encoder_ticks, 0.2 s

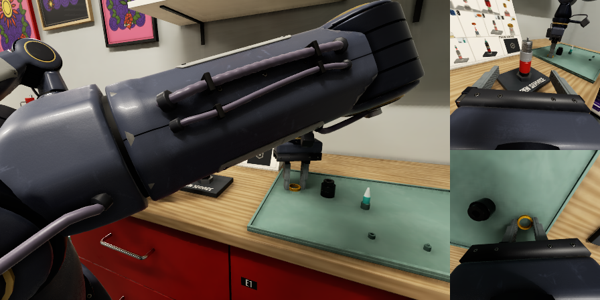R joints 37 63 54 64 -68 80 -9, 597 -339 22, 0 0 -100, -42 91 0, 32. L joints 3 66 15 120 150 68 -31, 502 -61 64, 73 -68 -9, -68 -73 0, 110. Torso joints 528. Base. Camera 16 -403 288, 87 40 -29, 41 -91 -3
2468,2760,2661,2771,1274,2953,1948,32,2082,2796,2224,3411,3751,2816,1697,110,528,0,0,2048

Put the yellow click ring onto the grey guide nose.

2466,2756,2662,2771,1277,2957,1948,27,2082,2796,2224,3411,3751,2816,1697,110,528,0,0,2048
